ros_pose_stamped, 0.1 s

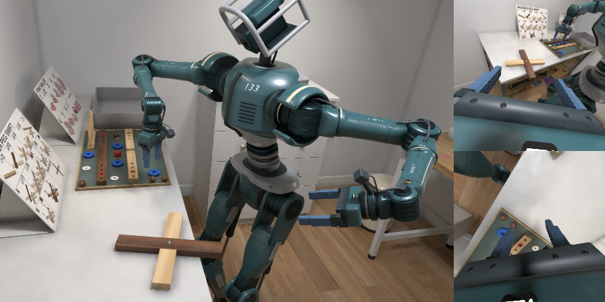R 322 -204 150, 0 0 -100, 84 55 0, 64. L 209 426 302, 49 -79 -37, -85 -53 0, 110. Base. Camera 838 882 796, -55 -71 -44, -81 58 10
right_pose: {position: {x: 0.3222, y: -0.2036, z: 0.1505}, orientation: {x: -0.476, y: -0.879, z: -0.001, w: 0.003}}
right_gripper: {position: 0.0637}
left_pose: {position: {x: 0.2091, y: 0.4261, z: 0.3023}, orientation: {x: 0.724, y: -0.403, z: 0.489, w: 0.272}}
left_gripper: {position: 0.1100}
base: {forward: 0.0000, left: 0.0000, turn_left: 0.000}

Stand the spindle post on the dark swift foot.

right_pose: {position: {x: 0.3025, y: -0.2533, z: 0.1495}, orientation: {x: -0.503, y: -0.865, z: -0.001, w: 0.003}}
left_pose: {position: {x: 0.2092, y: 0.4258, z: 0.3024}, orientation: {x: 0.725, y: -0.403, z: 0.489, w: 0.271}}
base: {forward: -0.0002, left: -0.0001, turn_left: 0.000}
